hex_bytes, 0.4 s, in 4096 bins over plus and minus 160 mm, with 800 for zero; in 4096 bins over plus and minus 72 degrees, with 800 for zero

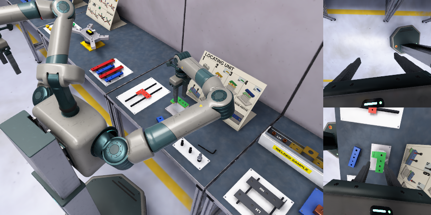R 100 934 940, 0 100 0, 76 0 65, 52. L -788 754 991, 0 100 0, 78 0 -63, 128. Base. Camera 1069, 0 73 68, 100 0 0

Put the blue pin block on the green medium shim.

7693ECA367F280193E9717FC7FE801800800800000800800800
